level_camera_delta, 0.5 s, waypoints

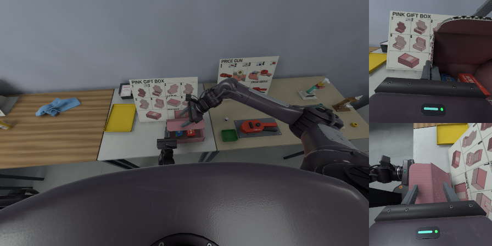R -11 575 333, -65 76 -6, -9 1 100, 65. L -105 680 325, -6 5 100, 100 2 6, 2. Base. Camera 798, 0 88 47, 100 0 0

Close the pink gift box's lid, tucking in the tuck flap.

R501542511501500499499 L500500501498500500498 B500500500
